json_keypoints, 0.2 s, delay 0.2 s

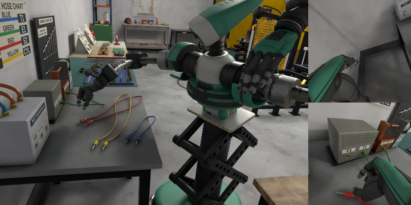R 557 -360 79, 37 6 -93, 24 -97 3, 13, tips 15 27 124, 15 67 126, 7 44 74, -10 40 66, -21 39 60. L 338 351 362, 0 0 -100, -100 0 0, 96, tips 15 12 123, 21 -106 124, 4 -106 125, -13 -107 122, -28 -104 102. Base. Camera 881 645 520, -56 -74 -38, -81 58 5
{"right": {"points": [513.2, -367.3, 190.5, 553.4, -344.2, 78.6, 561.3, -376.2, 79.7], "thumb": [15.1, 27.1, 124.4], "index": [15.4, 66.5, 125.7], "middle": [6.6, 43.6, 74.0], "ring": [-9.6, 40.4, 65.8], "little": [-21.1, 38.8, 59.6]}, "left": {"points": [338.3, 351.2, 482.3, 280.3, 351.1, 362.3, 396.3, 351.2, 362.3], "thumb": [15.0, 12.0, 123.1], "index": [21.1, -105.7, 124.2], "middle": [4.0, -106.2, 125.3], "ring": [-12.6, -106.9, 121.5], "little": [-28.1, -104.4, 102.2]}, "base": [0.0, 0.0, 0.000]}

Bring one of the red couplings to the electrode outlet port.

{"right": {"points": [521.8, -353.5, 179.2, 551.3, -327.6, 64.7, 565.1, -357.0, 66.2], "thumb": [15.2, 27.0, 124.4], "index": [15.3, 66.7, 125.7], "middle": [6.6, 43.5, 73.6], "ring": [-9.6, 40.4, 65.7], "little": [-21.4, 39.0, 58.7]}, "left": {"points": [338.3, 351.1, 482.4, 280.3, 351.1, 362.5, 396.3, 351.2, 362.4]}}
